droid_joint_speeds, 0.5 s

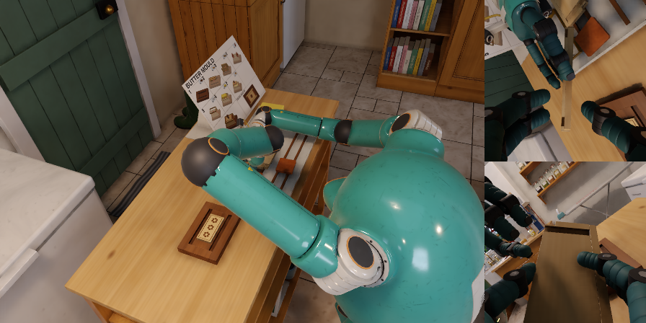R joints 53 36 -21 69 -50 82 -138, 514 -75 979, -17 98 -5, 82 11 -56, 53, tips 0 -37 145, 12 20 144, -12 45 147. L joints 136 42 -107 120 -114 53 -92, 475 -39 1033, 60 -24 -77, -64 44 -63, 32, tips 0 25 145, 12 -24 147, -12 -24 147. Torso joints 461. Base. Camera -61 648 1855, 44 -57 -69, -83 -56 -7

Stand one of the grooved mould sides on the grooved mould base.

[0.00, 0.00, 0.00, 0.00, 0.00, 0.00, 0.00, 0.70, 0.000, 0.000, 0.000, 0.000, 0.000, 0.000, 0.000, 0.000, 0.000, -0.13, -0.09, -0.04, -0.14, -0.10, -0.03, -0.01, 0.79, 0.000, -0.008, 0.001, 0.000, 0.009, 0.000, 0.000, 0.009, 0.000, 0.000, 0.000, 0.000, 0.000]
